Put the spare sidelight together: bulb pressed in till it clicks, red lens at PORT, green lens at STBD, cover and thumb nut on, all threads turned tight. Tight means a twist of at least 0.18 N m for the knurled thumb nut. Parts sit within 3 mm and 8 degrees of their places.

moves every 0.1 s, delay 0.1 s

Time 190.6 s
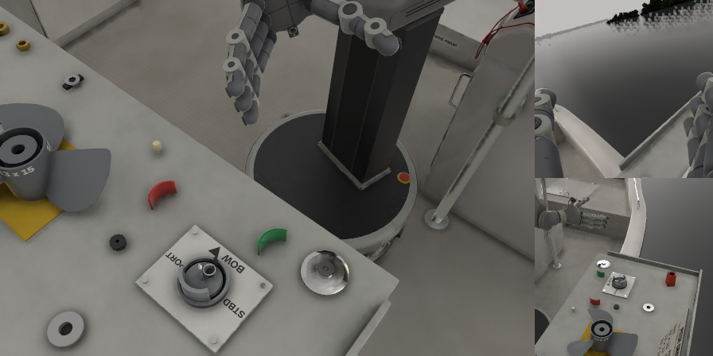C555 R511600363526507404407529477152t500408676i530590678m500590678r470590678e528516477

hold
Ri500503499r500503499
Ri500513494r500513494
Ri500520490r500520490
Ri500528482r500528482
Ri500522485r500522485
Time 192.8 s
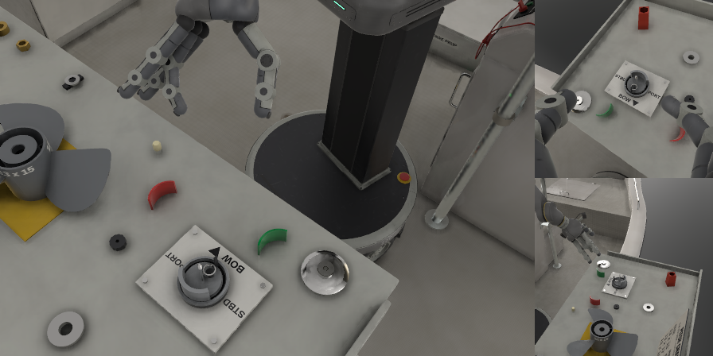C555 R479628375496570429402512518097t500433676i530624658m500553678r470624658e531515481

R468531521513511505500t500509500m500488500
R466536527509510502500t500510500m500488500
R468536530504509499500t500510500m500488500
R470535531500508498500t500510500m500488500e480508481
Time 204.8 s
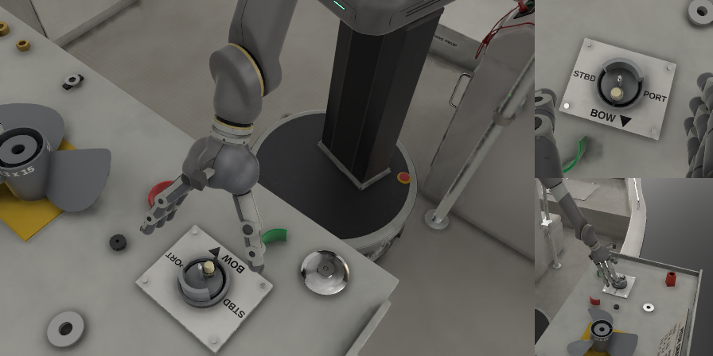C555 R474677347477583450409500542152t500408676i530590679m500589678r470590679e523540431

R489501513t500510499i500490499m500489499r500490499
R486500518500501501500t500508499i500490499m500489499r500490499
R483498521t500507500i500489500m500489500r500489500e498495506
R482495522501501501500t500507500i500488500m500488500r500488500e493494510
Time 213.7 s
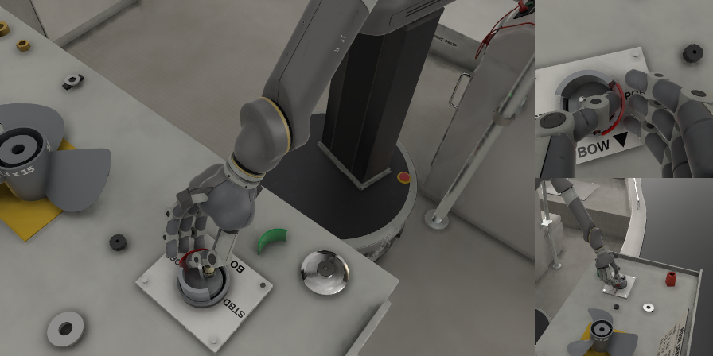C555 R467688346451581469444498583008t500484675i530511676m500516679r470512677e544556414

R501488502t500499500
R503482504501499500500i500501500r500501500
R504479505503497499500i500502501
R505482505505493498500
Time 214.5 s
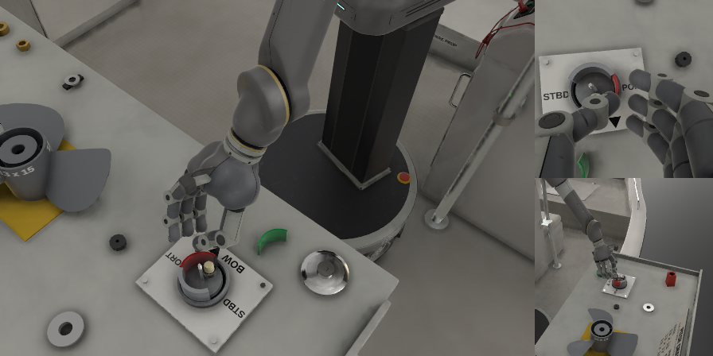C555 R470677349457585470432492573009t500483675i530514678m500515678r470514678e531543426

R502497501503493498500
R502499501502496499500
hold
hold
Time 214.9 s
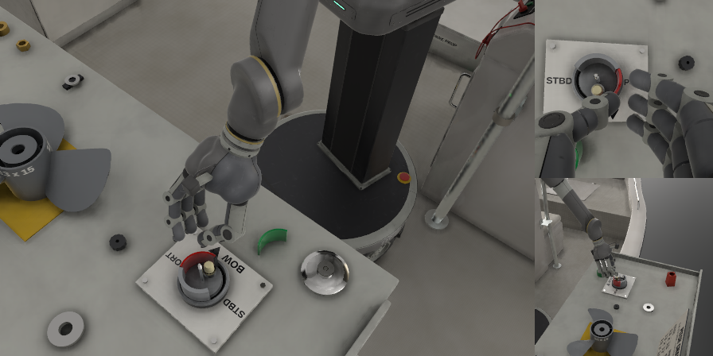C555 R472676350462588471425489565009t500483675i530514678m500515678r470515678e524541430

R500500500500500499500
Rt500493503i500510503m500506502r500509503
Rt500476508i500540507m500527507r500528506
Rt500446507i500573500m500553506r500578498
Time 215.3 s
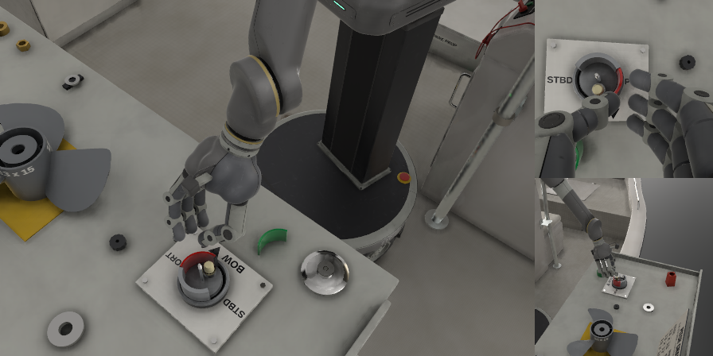C555 R471676350462588471425489565010t500483676i530516678m500516678r470516679e523540430

Rt500435500i500593481m500562500r500597479
Rt500444494i500573474m500552494r500578474
Rm500530493r500542477
Rt500483494i500518487r500517487
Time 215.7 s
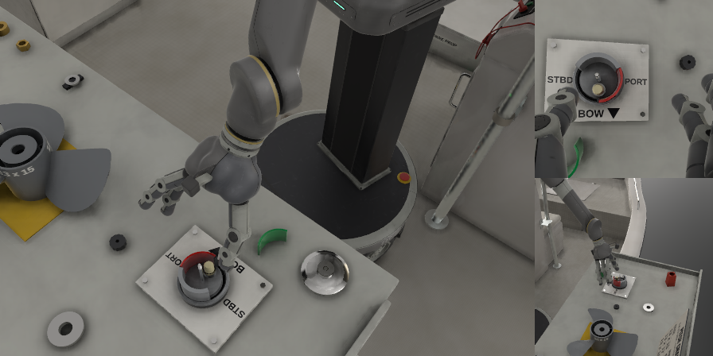C555 R471676350462588471425489565130t500424682i530606670m500577683r470608670e523540430

Rt500492497
Rt500498498i500504497m500500499
R505499502502496500500t500508499m500491499
R512499505504492499500t500511500m500489500
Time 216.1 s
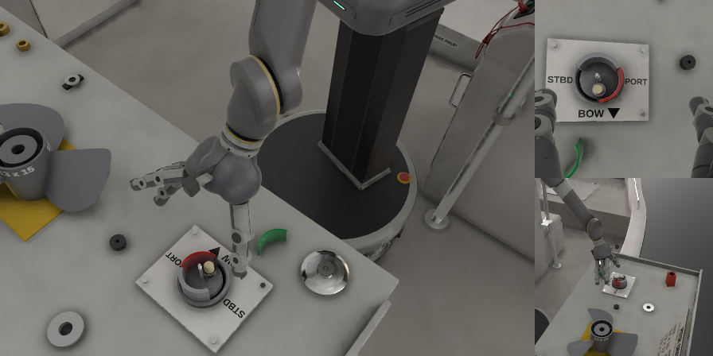C555 R472676350462588471425489565152t500408676i530624657m500590679r470624657e523540430

R514497506506486497500t500511499m500489499e485494512
R513495505508481496500t500509499m500489499e473495517
R511494504508478496500t500508500m500489500
R510493504508476495500t500506500m500488500
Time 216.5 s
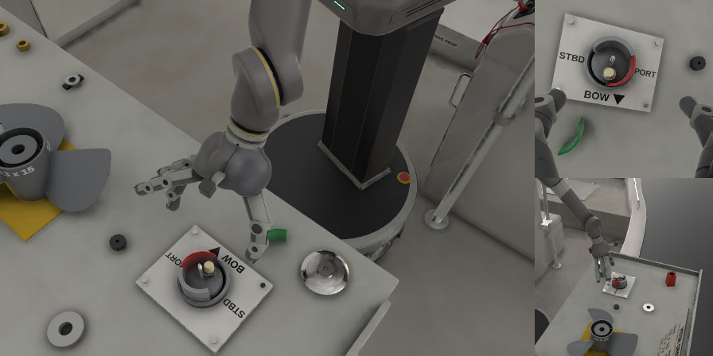C555 R478675352471591472413486547131t500421676i530624657m500576678r470625657e516538435

R511492504507475494500t500506500m500487500
R512492504506472494500t500507499m500488500
R514492505506470493500t500507499m500488500
R514493506504469493500t500508499m500488500e460513521
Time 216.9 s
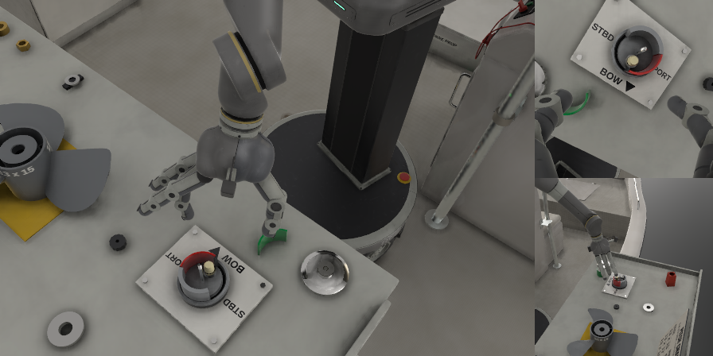C555 R483671354487596474401489508109t500428676i530624657m500561678r470625657e499539445

R514495505502469492500t500509500m500488500e458518521
R516497505501469492500t500509500m500488500e448530523
R515498506500469492500t500510500m500488500e442542525
R514500506498470491500t500510500m500488500e444550524
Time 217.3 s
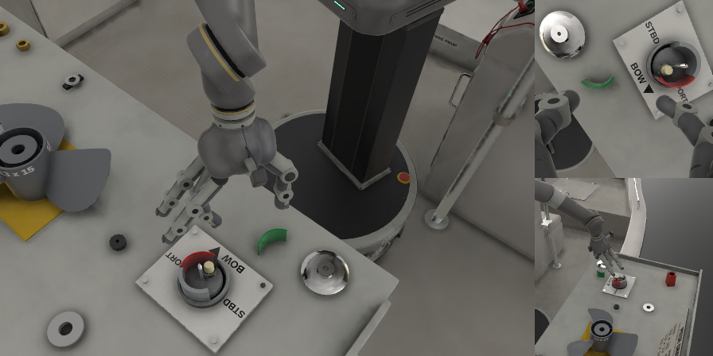C555 R491669356508597477408499462087t500437676i530624657m500547678r470625657e481547454

R514501505496471491500t500510500m500488500e454550518
R514505504494470491500t500510500m500488500
R514508504493470491500t500512500m500488500
R512511505492471491500t500512500m500488500
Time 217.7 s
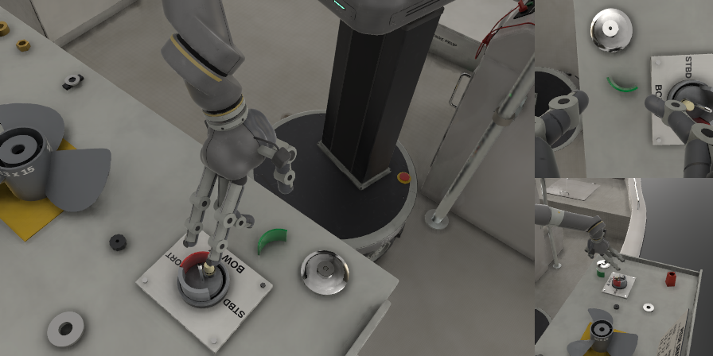C555 R497669359530594481435505424062t500448676i530624657m500533678r470625657e461567462

R511514504490472491500t500512500m500495500
R508519503490475491500t500512500m500495500
R507523502490478492500t500512500
R504522501493486495500t500512500
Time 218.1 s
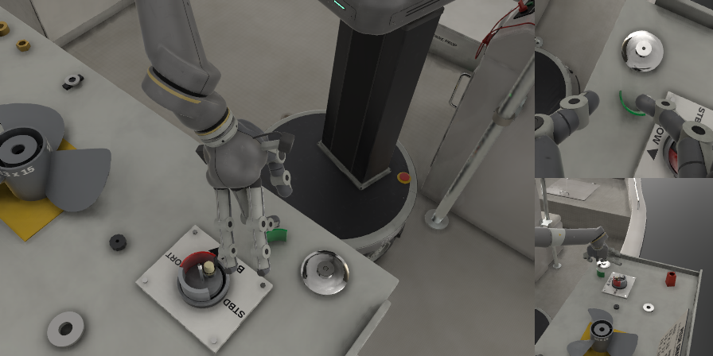C555 R503676360551585485478497403038t500462676i530624657m500523678r470625657e450596465

R501519501497495498500t500512500e496531500
R501511501t500501500i500499501m500496499r500499501e497522503
Rt500501500i500501500m500499500r500500501e499508501
R500500500t500501500m500498500
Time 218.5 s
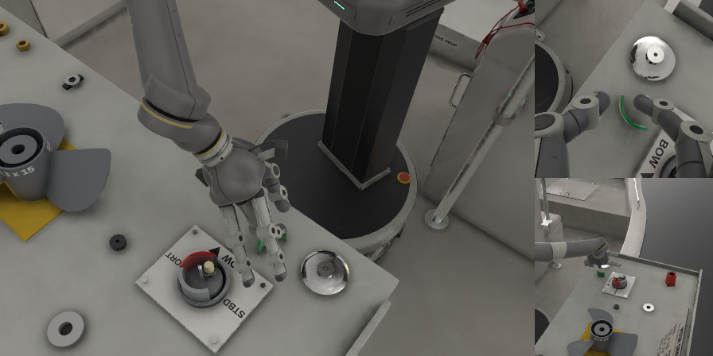C555 R504683361555582486486493401025t500473676i530624657m500521678r470625657e449605465

Rt500507499i500497502m500494498r500497503
R500501500t500505500i500499500m500501500r500500499
R500508500t500503499i500500499m500497499r500499501e500511497
R501517499t500501500i500505496m500500501r500502498e499524499
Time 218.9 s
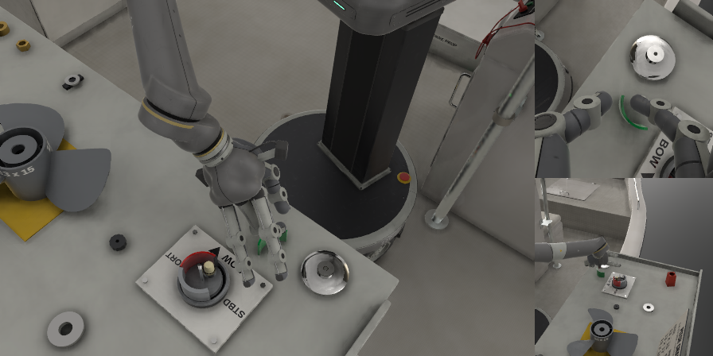C555 R504683361555583486486493401018t500475676i530620661m500517677r470623659e449605465

R501521498t500504500e500523499
R500519499500500500500e501516497
R500512500
Rt500501500i500502498m500498500
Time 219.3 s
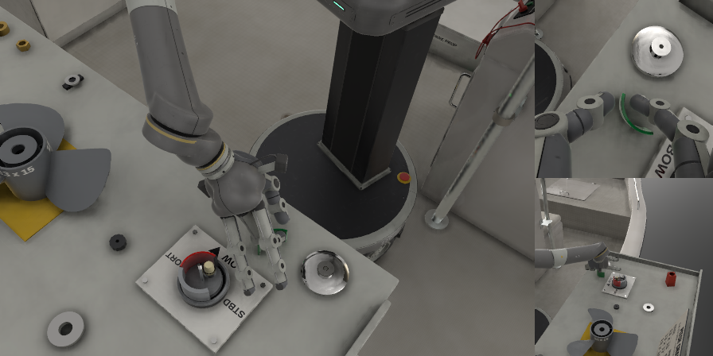C555 R504692360555582487486493401015t500479675i530623659m500517678r470625657e449614465

Rt500503499i500499500m500493498r500496503
Rt500501500i500502498m500499500r500500501
Rm500500501
R500501500t500503501m500498501r500502498
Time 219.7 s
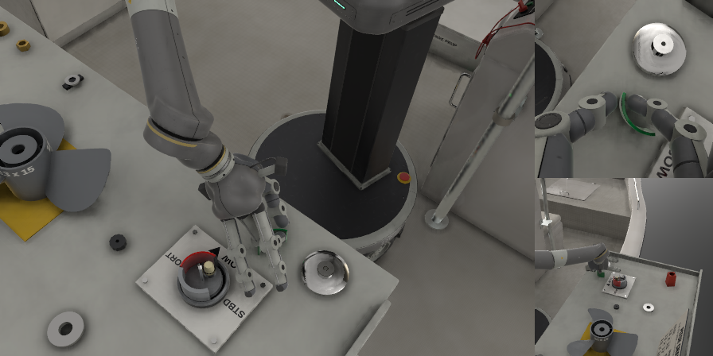C555 R504692360555583486486493401010t500480675i530620661m500513677r470622659e449614465

Rt500504501
Rm500495500
Rt500505500m500495500
Rt500506500m500495500
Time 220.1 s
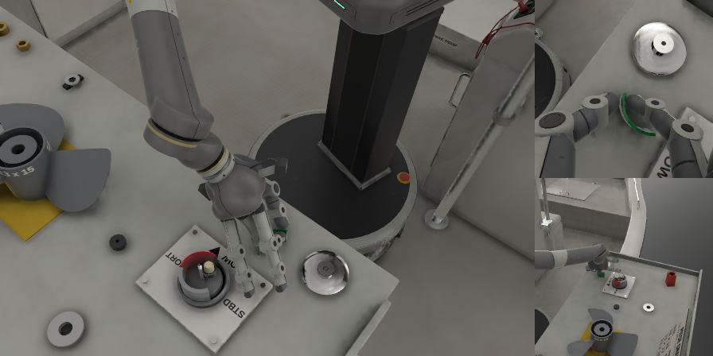C555 R504693360555583486486493401005t500483676i530622659m500512678r470624657e449614465

Rt500506500
Rt500503499i500502498m500496498r500500501
Rt500505497i500499500m500490495r500498502
Rt500508495i500495504m500484492r500493506
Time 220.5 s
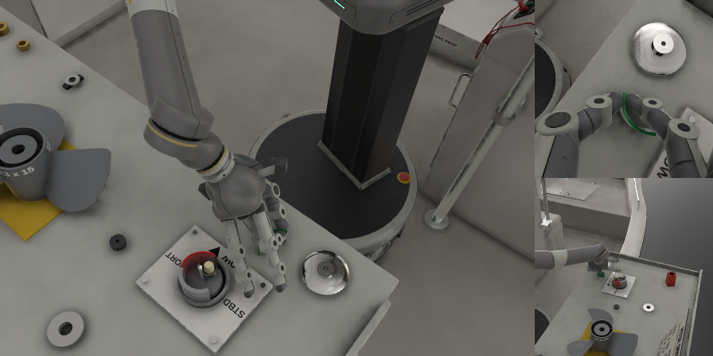C555 R504693360555583486486493401000t500487677i530622659m500510679r470625656e449614465

R500492500501501500500i500493506r500491507
R500480500501502501500t500509496i500494505r500491507
R500472498504510505500i500495503r500495504
R498469496509520509500i500495503r500497502
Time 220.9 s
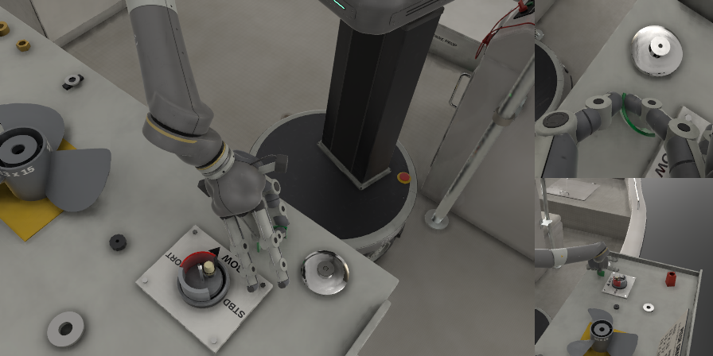C555 R504689360554583486484494401000t500487675i530614666m500508678r470612667e449611465

R498471494510526510500i500497502
R497475493509529511500
R495478491508530511500r500498501
R494479489506530510500r500496502
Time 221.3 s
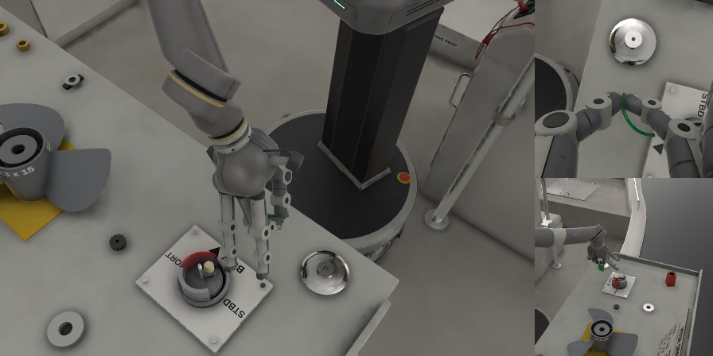C555 R502677358535592482450502414000t500487675i530605672m500508678r470609670e453585462

R494481486504531510500
R493483485502532510500r500495503
R493485484499532510500r500495503
R492487483497532510500
